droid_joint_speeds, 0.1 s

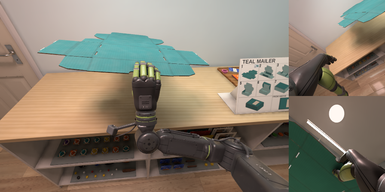R joints 48 21 -72 118 91 75 -98, 466 -23 1206, 95 -4 31, -31 1 95, 0, tips 15 39 124, 20 51 126, 4 50 126, -13 49 121, -28 50 109. L joints 48 110 -3 113 111 -89 21, 301 421 1232, 0 -1 -100, -100 0 0, 96, tips 15 12 123, 21 -106 124, 4 -106 125, -13 -107 122, -28 -104 102. Torso joints 410. Base. Head -6 40. Camera 106 -4 1389, 76 -8 -64, -10 -100 0

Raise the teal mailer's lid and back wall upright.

[0.00, 0.00, 0.00, 0.00, 0.00, 0.00, 0.00, 0.99, 0.000, 0.000, 0.000, 0.000, 0.000, 0.000, 0.000, 0.000, 0.000, 0.000, 0.000, 0.000, 0.000, 0.000, 0.000, 0.00, 0.00, 0.00, 0.00, 0.00, 0.00, 0.00, 0.00, 0.000, 0.000, 0.000, 0.000, 0.000, 0.000, 0.000, 0.000, 0.000, 0.000, 0.000, 0.000, 0.000, 0.000, 0.000, 0.000, 0.006, 0.072, 0.00, 0.00, 0.00]
